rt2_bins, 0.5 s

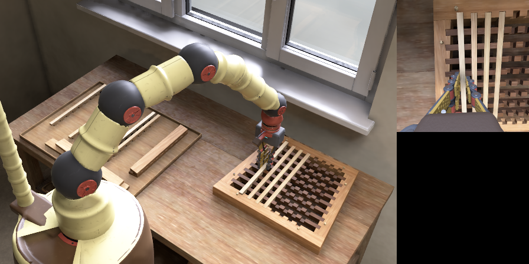R 675 -229 64, -1 0 -100, -3 -100 0, 13. Base. Camera -485 -761 1388, 59 43 -68, 58 -81 0

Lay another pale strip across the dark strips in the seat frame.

0 128 128 128 128 128 128 201 128 128 128
